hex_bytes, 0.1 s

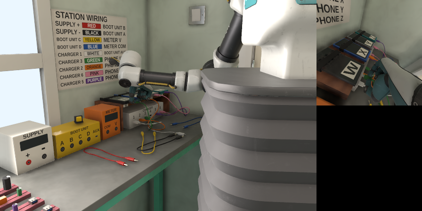R -94 249 1093, -21 96 18, 56 -3 83, 2, tips 18 34 106, 19 57 109, 7 45 64, -10 43 56, -22 42 52. Base. Camera 361, 0 23 97, 100 0 0

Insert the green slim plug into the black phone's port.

8127FE7FF8407F5815FFF800800800800800800800800800800800800800800800800800800
